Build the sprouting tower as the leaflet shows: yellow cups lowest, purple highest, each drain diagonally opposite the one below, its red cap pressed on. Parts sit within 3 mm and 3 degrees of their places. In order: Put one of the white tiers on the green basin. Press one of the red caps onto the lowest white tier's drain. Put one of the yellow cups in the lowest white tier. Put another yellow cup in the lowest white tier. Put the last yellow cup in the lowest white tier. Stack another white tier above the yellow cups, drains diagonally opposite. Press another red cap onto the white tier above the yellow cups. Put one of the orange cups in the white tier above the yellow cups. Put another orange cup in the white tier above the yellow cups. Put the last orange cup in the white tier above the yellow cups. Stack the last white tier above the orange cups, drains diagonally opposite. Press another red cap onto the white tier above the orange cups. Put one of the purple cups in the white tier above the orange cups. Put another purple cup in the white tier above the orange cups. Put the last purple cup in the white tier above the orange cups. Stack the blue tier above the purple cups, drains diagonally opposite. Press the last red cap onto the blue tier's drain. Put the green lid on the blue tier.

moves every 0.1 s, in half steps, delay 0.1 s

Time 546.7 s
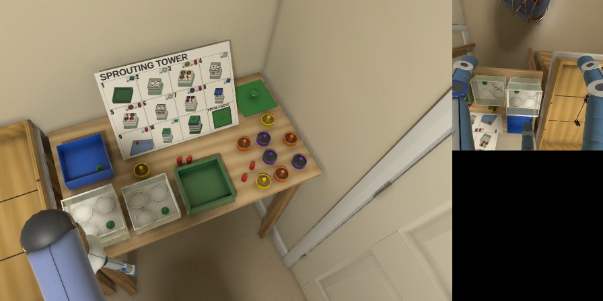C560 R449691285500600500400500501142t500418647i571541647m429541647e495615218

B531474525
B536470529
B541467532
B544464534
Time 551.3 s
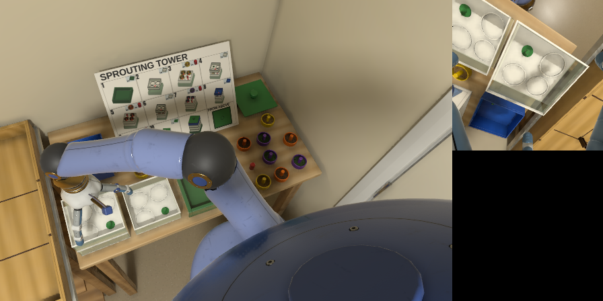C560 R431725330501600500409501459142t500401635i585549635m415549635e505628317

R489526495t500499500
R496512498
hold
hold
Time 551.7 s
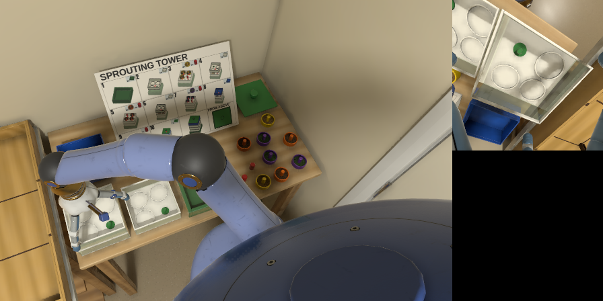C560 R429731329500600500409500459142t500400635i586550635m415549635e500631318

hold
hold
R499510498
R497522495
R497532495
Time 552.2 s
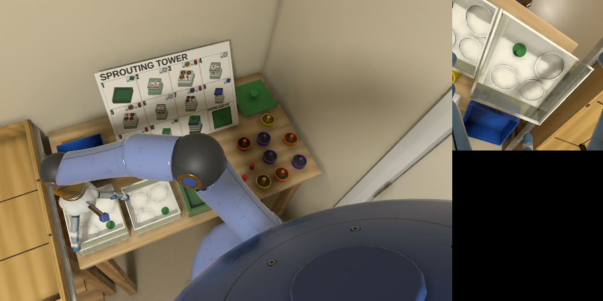C560 R428733328500600500409500459142t500400635i586550635m415549635e499632318

R498534497
R499528498
R500516500
hold
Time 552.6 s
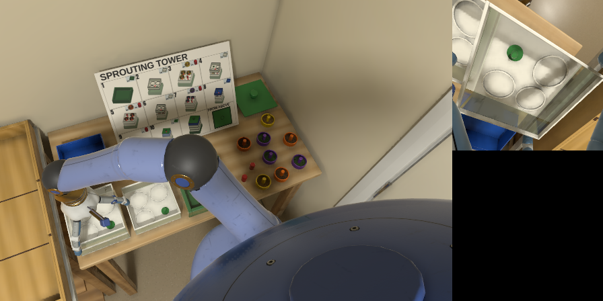C560 R428738328500600500409500459142t500400635i586550635m415549635e497634318

hold
R500500500
hold
Rt500504503i498499503m501499502
Rt500506504i496498504m503498503
Rt500506504i495497504
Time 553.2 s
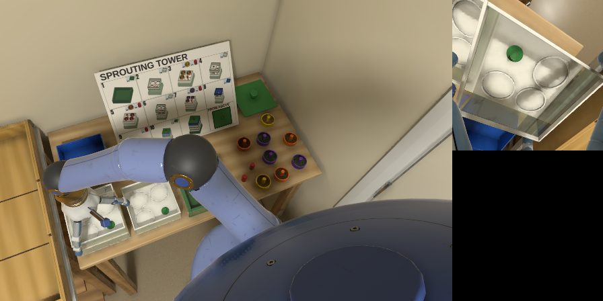C560 R428739328500600500409500459142t500403637i585549636m415549636e497634318

Rt500505503i493496505m504498503
Rt500503503i494497504m503498503
Rt500503502
Rt500503503i501500500m503498503
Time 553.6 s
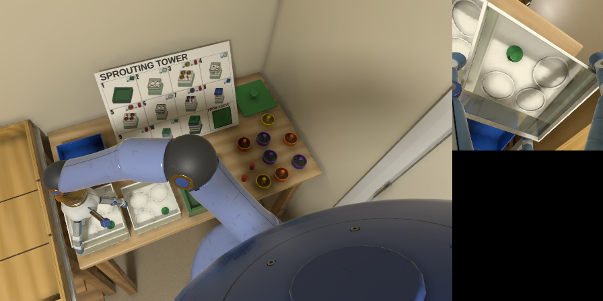C560 R428739328500600500409500459142t500408641i580546640m419547639e497634318

Rt500504503m501500500
Rt500504502m500500499
Rt500505502m500500499
Rt500502500i494497503m504498502
Rt500508503i486492507m512493507
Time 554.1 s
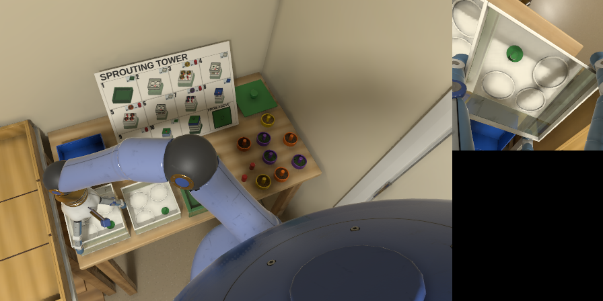C560 R428739328500600500409500459142t500413644i581546640m420546639e497634319

Rt500514505i478488509m520488509
Rt500516505i477488509m522488509
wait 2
R501490502
R507478503
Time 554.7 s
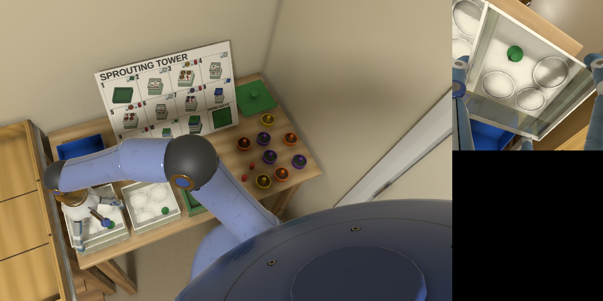C560 R428738328500600500409500459142t500417645i577543642m423543642e498633318

R521464509
R542460517
R570470529
R593482541500502500500m521492507
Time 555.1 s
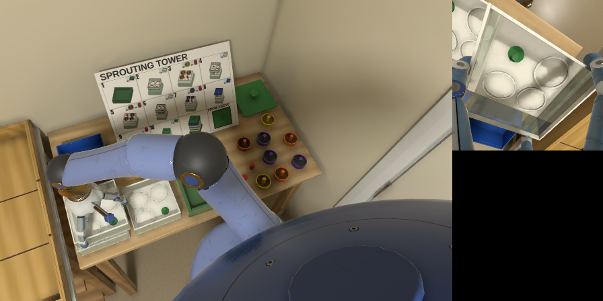C560 R432732330500600500409500459142t500419645i577542643m423542642e503630318

R613486552
R623488555
R627494557500502497500
R623500555
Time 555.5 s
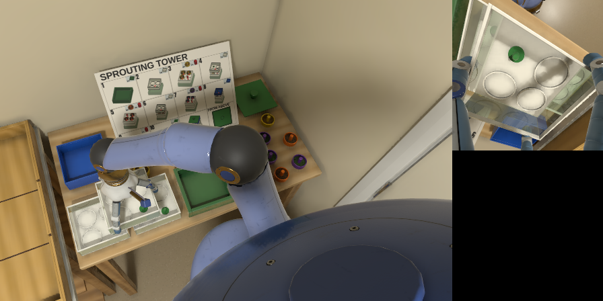C560 R458729341499600500409499460142t500419646i577542642m423542642e523619315

R626504555500502497500
R626506555i479492507m521493507
R623510555500502497500
R613514552
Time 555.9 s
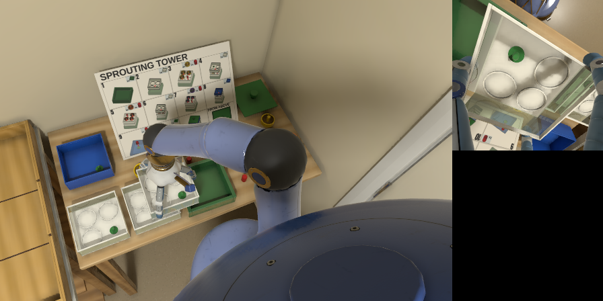C560 R484731352499600500408499461142t500419646i577542642m423542642e534616311

R595520543500502497500
R570522533
R545520522
R525516511i478493507m520493507
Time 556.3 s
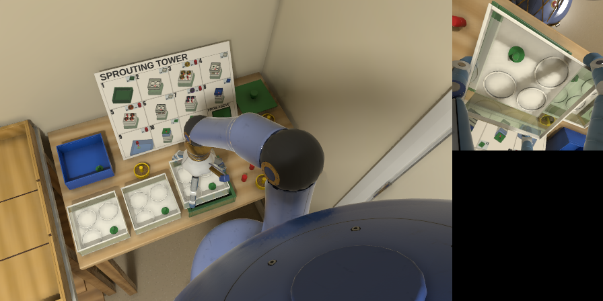C560 R502735360499600500408499462142t500419646i577542642m423543642e537616313

R511508505
R504502502
hold
R500498500
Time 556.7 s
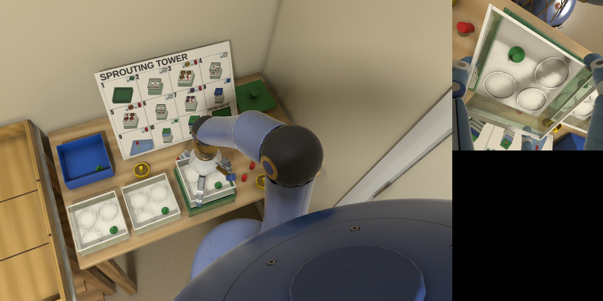C560 R505737361500600500408500462142t500420646i576543642m423543642e537616314

hold
Rt499511503i478493507m521494507
R500502500
R500506500
R500512500
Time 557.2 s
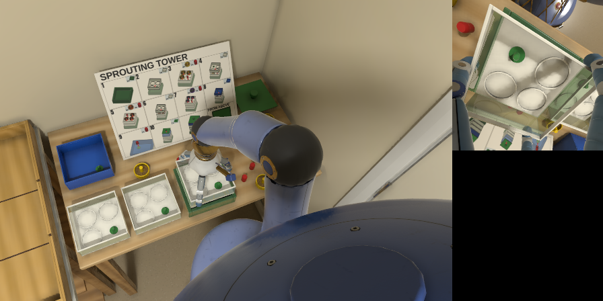C560 R505737361500600500408500462142t500420646i576543642m423543642e537616314

R502514499500502500500
R502512499
R500508500
R500506500
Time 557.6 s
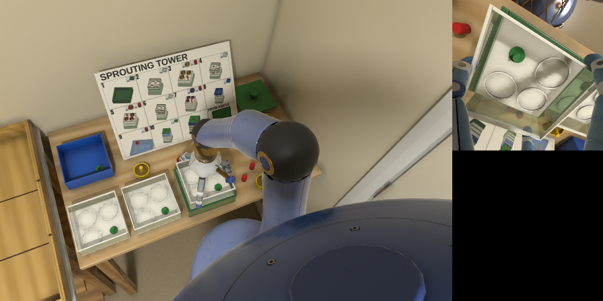C560 R505740361500600500407500463142t500420646i576543642m423543642e536617316

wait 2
Rt499507502i484494506m515495506
Rt500502501i494498503m505499503
Rt500499500i501500500m499500500
Rt500499499i501500499m500500499
Rt500498499i501501499m500500499
Rt500498499i501501499m499501499
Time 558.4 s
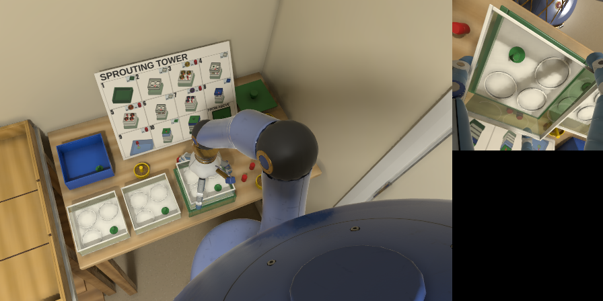C560 R505741361500600500407500463142t500418645i579544641m421544640e535617317

Rt500492495i504503496m495504496
Rt500485491i511507492m488508492
Rt500486492i510507493
Rt500490494i505504496m495504496
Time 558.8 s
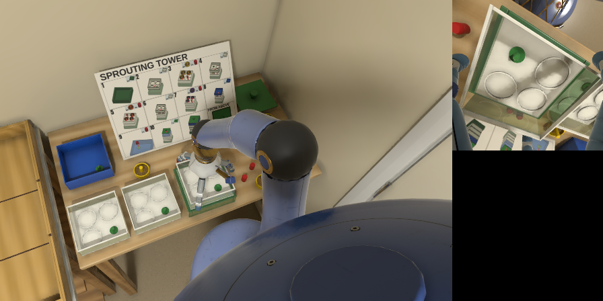C560 R505741361500600500407500463142t500405637i588550635m411551634e535617317

Ri499500500m501500500
R500492500m504498502
R500482500
R500468500
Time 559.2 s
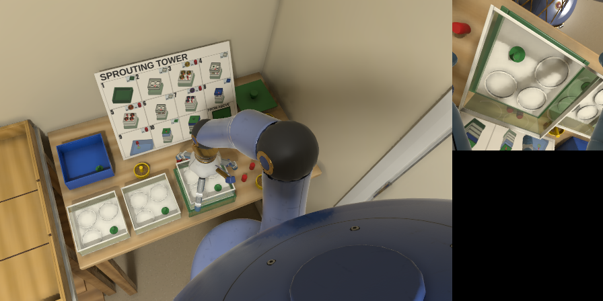C560 R505740361500600500407500463142t500400634i587550634m413550634e536617316

R500460500
R500462500
R500472500
R500484500
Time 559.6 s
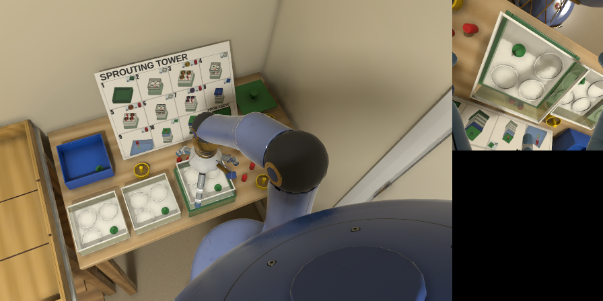C560 R505732361500600501407500463142t500400634i587550635m414550635e539615310

hold
hold
hold
Rt500504503i495497504m505497504
Rt500510508i490494508m510494508
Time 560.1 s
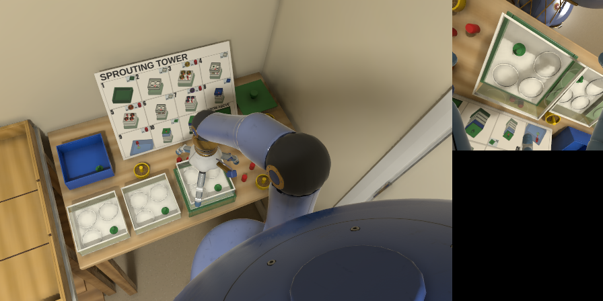C560 R505731361500600500407500463142t500400635i587550635m414550635e539615310

Rt500511508i490494508m510494508
Rt500511507i490495507m509495507
Rt500510506i491495506m509495506
Rt500508504i491495504m510494504
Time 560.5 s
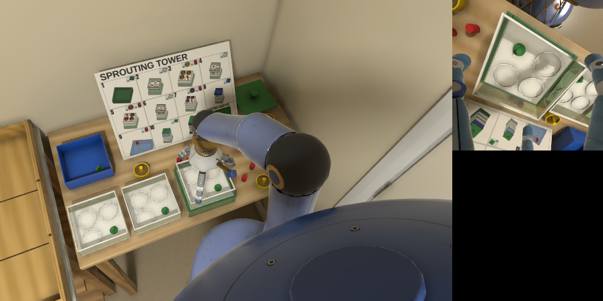C560 R505731361500600500407500463142t500414644i574543644m425543644e539615310

Rt500507502i491495502m510494502
Rt500507501i491495501m510495501
Rt500506500i490494500m510494500
Rt500505500i489494500m510494500
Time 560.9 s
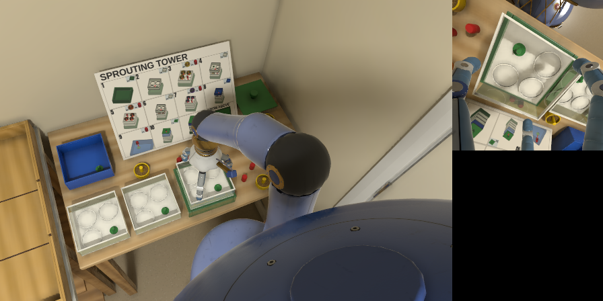C560 R505731361500600500407500463134t500423647i564537647m437537647e539615310

Rt500508500i490494500m510494500
Rt500509500i489494500m510494500
Rt500509500i489494500m510494500
Rt500508499i489494500m510494500
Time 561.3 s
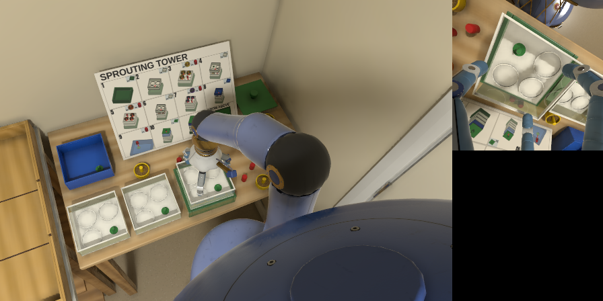C560 R505731361500600500407500463104t500434647i549529646m451528647e539615310

Rt500508499i490494500m510494500
Rt500509500i490494500m510494500
Rt500509500i490494500m510494500
Rt500510500i490494500m510494500
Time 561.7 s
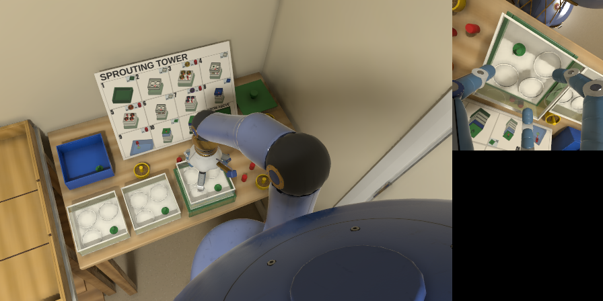C560 R505731361500600500407500463079t500445647i537522647m462522647e539615310

Rt500510500i490494500m511494500
Rt500511500i490494500m511494500
Rt500512500i490494500m511494500
Rt500512500i491495500m505497500
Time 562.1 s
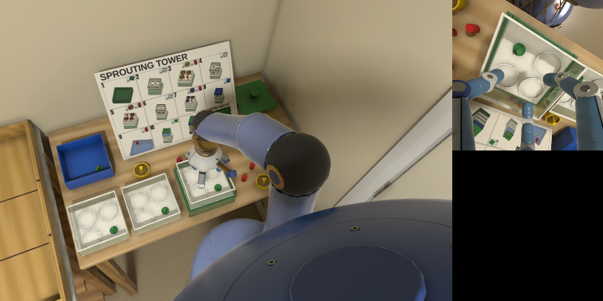C560 R505731361500600500407500463051t500458647i526515647m475515647e539615310

Rt500512500i496497500m505497500
Rt500512500i497498500
Rt500506500m502499500
Rt500503498i492496497m508496497
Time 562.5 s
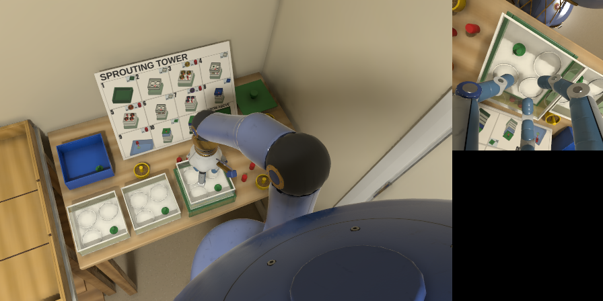C560 R505731361500600500407500463035t500472647i521512647m479512647e539615310

Rt500502500i499499500m501500500
Rt500502500i498499499m503498499
Rt500508498i493496497m508495496
Rt500501501i502501501m498501501
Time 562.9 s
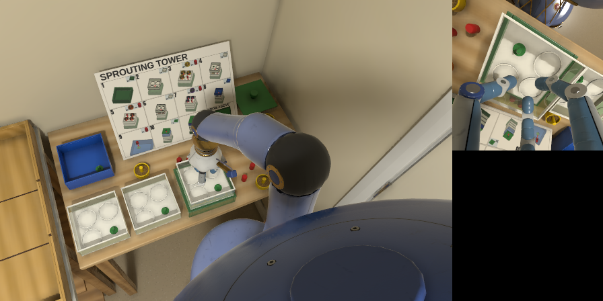C560 R505731361500600500407500463029t500474646i518510646m482510646e539615310

Rt500501500i500500501m499500500
Rt500499501i506503502m494503502
Ri503502501
Rm497502501
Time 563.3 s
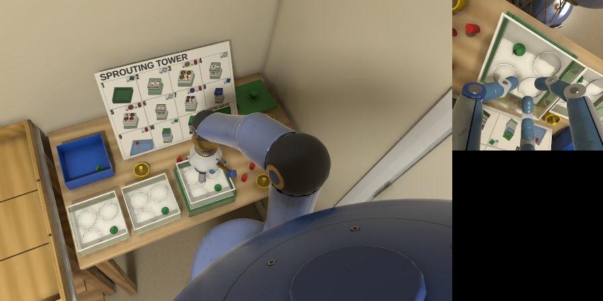C560 R505731361500600500407500463028t500476646i518510646m482510646e539615310

R501500502
hold
hold
R498498501
hold
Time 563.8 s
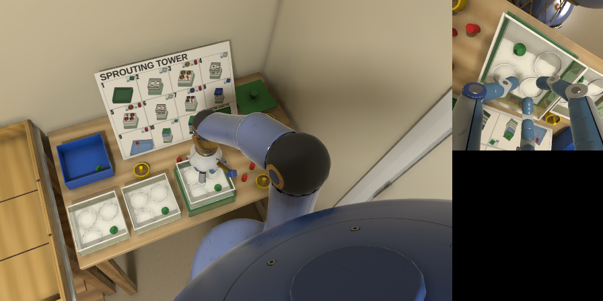C560 R505731361500600500407500463030t500477646i519511647m480512646e539615310

hold
R500500503500502500500
R496498505499504498500
R496498508499506498500
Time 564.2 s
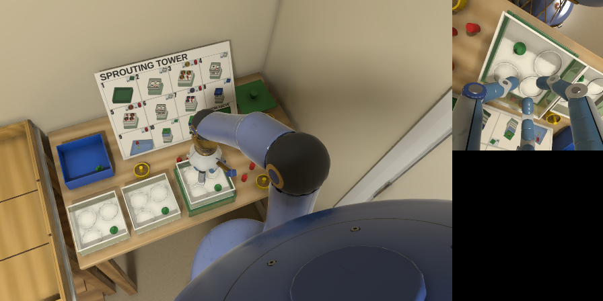C560 R504731362500600500407500464030t500477646i519511647m480512646e538615310

R495498511499506498500
R493498515500508497500
R490496520499512496500
R486496525499516496500
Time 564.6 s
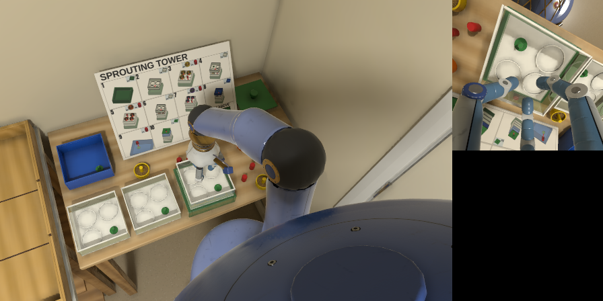C560 R503730364502600500405502469030t500477646i519511647m480512646e537616312

R482496530498520494500
R480498537497524492500
R475498545497530492500
R471500553496534491500
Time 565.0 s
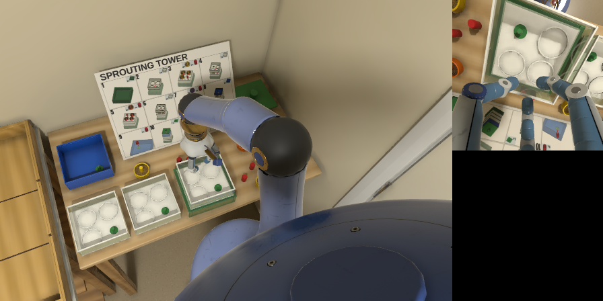C560 R499730373507600496401507487030t500477646i519511647m480512646e532619321

R471504555496534491500
R474518553496532491500
R479538542497526492500
R484558529498518494500
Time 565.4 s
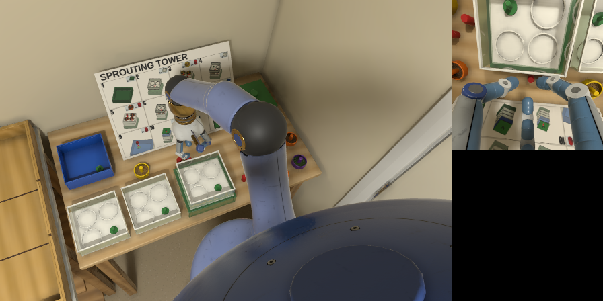C560 R493734383513599490401514510030t500477646i519511647m480512646e524627334

R492570513499510498500
R496566505
R498546501
R500526500
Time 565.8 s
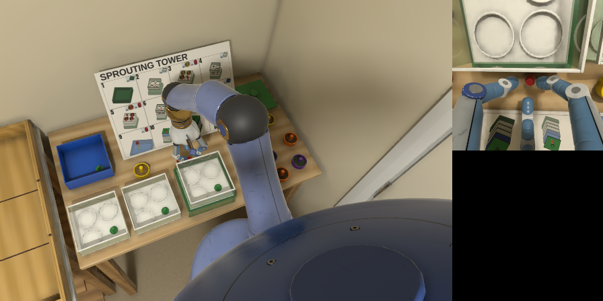C560 R492746385514598488402515514030t500477646i519511647m480512646e520632340

hold
hold
hold
hold
R497510500
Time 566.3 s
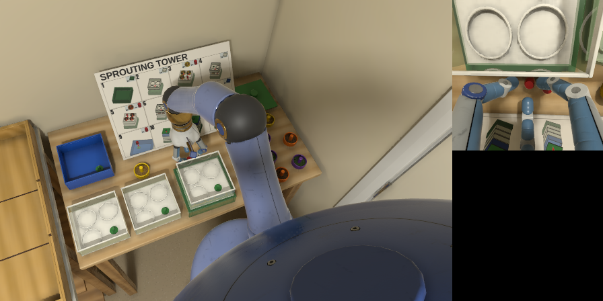C560 R492748385513598489402515514030t500477646i519511647m480512646e520633341

R497520500
R498526501
R500528500
R500522500
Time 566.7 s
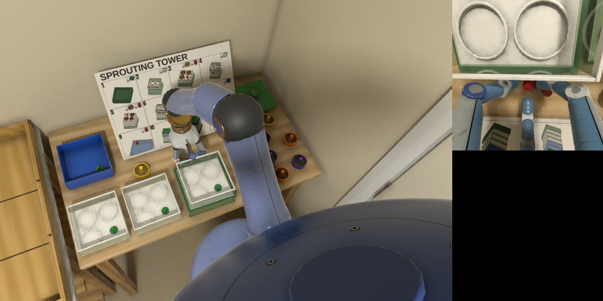C560 R492752385513598489402515514030t500477646i519511647m480512646e518636344

R500514500
hold
hold
hold
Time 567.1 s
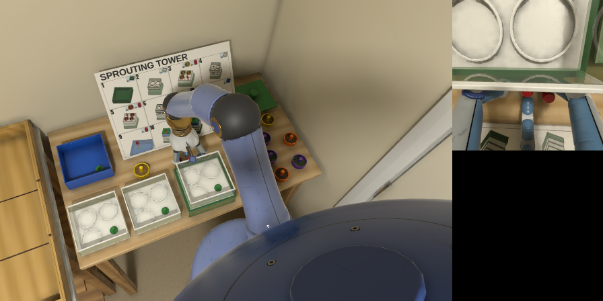C560 R492755385513598489402515514030t500477646i519511647m480512646e518636345

Rt500504500i496497500m504498500
hold
Ri496497500m504498500
Rt500504501i495498500m504498500
Ri496498500m504498500
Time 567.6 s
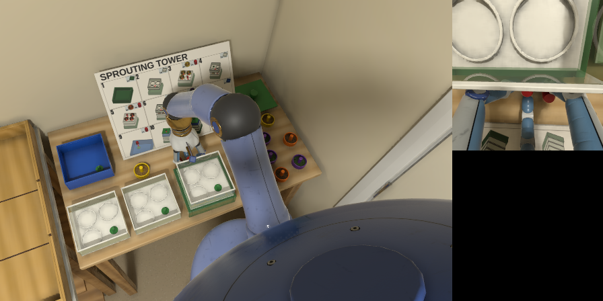C560 R492755385513599489402515514022t500481646i516509647m484510646e518636344

Rt500504500i495498500m504497500
Rt500506500i495497500m504497500
Rt500502499i498499499m501499499
Rt500507497i491495495m509495495
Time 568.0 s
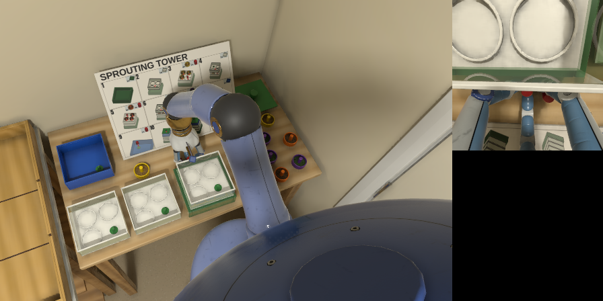C560 R492755385513599489402515514015t500484648i512507648m486508647e518636344

Rt500513493i484490489m516491490
Rt500516491i480488486m521488487
Rm520489487
hold
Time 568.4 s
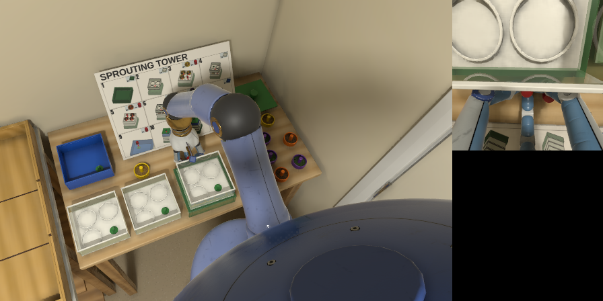C560 R492755385513599489402515514012t500486646i511507646m487508646e518636344

hold
R500492500
R500476500
R502450499e506476474
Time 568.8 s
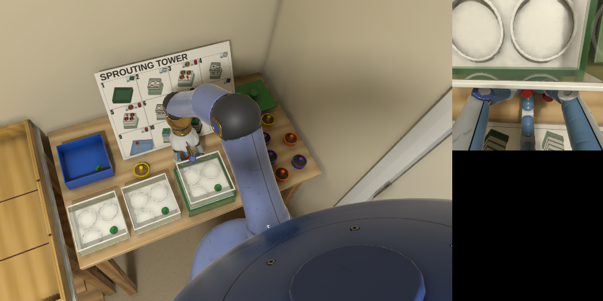C560 R492753385513599489402515514012t500486646i511507646m487508646e518635344

R504424495e514466461
R508406487e527458451
R518400480
R533416464
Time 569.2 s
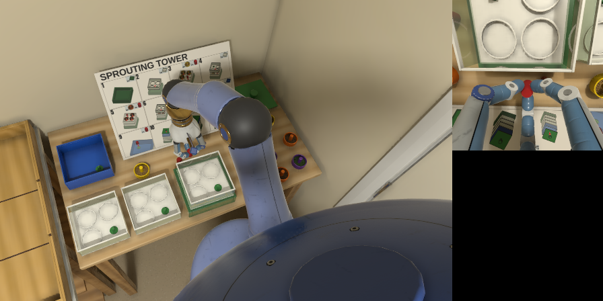C560 R493737384513599489402514514012t500486646i511507646m487508646e521629337

R552452446
R567488428499500498500
R577516415
R572530419499498498500
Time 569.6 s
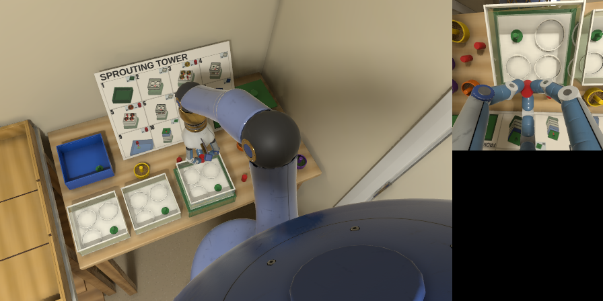C560 R506730369513599490402514514012t500486646i511507646m487508646e532619320

R560534433
R541528454
R524522471
R511514485
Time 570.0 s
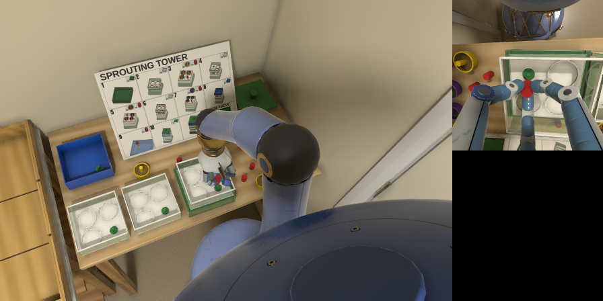C560 R516736358513599490402514513012t500486646i511507646m487508646e536616315

hold
hold
hold
R500506500
R498512501
